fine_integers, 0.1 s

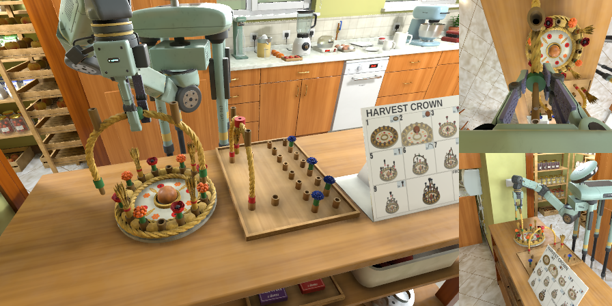R 703 12 319, 1 0 -100, -99 -16 -1, 27. Base. Camera 1153 221 522, -84 -4 -54, -3 100 -4
70263,1224,31942,-23812,20359,-65,2657,0,0,0

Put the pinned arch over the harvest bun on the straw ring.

65918,316,32247,-23866,20411,28,1829,0,10,-3
